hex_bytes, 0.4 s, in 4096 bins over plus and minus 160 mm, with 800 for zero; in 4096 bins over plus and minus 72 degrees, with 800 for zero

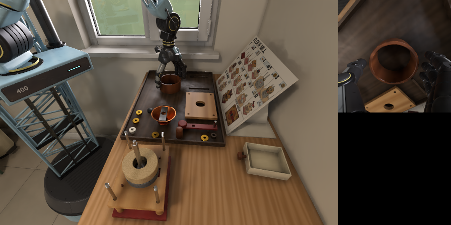R -8 446 788, 0 100 0, 74 -1 67, 138, tips 0 -82 176, 30 80 178, 0 79 179, -30 80 178. Camera 1364, -2 66 75, 100 3 0

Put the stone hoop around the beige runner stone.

8097F784580080080022680083D7FE8007D48008007CD8028007D0802
